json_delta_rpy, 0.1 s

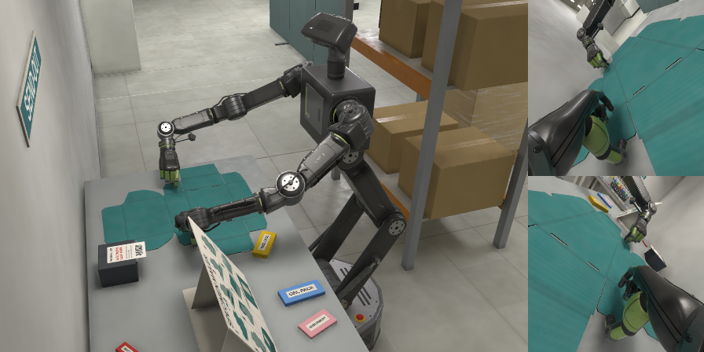R 611 -149 9, 10 20 -97, 1 98 20, 37, tips 16 10 111, 15 81 112, 6 44 74, -10 40 66, -21 39 59. L 610 181 11, 11 -22 -97, -2 97 -22, 38, tips 15 -9 112, 15 -82 112, 6 -43 74, -10 -40 66, -22 -39 60. Base. Camera 792 1600 1119, -25 -81 -53, -95 31 -1

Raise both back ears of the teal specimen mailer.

{"right": {"position": {"x": 0.7, "y": 0.8, "z": 5.2}, "rotation": {"roll": 2.2, "pitch": -0.7, "yaw": 0.6}, "grip": 0.24}, "left": {"position": {"x": 0.1, "y": 0.6, "z": 5.3}, "rotation": {"roll": -2.3, "pitch": -0.3, "yaw": -0.2}, "grip": 0.24}}
